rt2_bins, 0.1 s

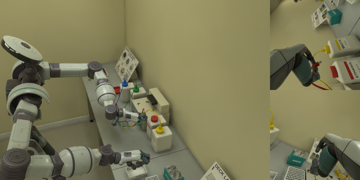R 590 -645 242, 52 -14 -84, 82 -22 54, 16, tips 24 33 133, 26 84 135, 8 54 93. L 752 -252 263, 91 29 -28, -36 91 -23, 2, tips 27 -41 133, 27 -71 134, 8 -56 79. Base. Camera 250 -1488 1394, 27 78 -56, 95 -33 0

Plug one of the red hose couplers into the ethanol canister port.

0 128 128 128 128 128 128 221 128 128 128 128 128 128 128 128 128 142 133 129 136 121 121 255 128 128 128 128 128 128 128 128 128 128 128 128
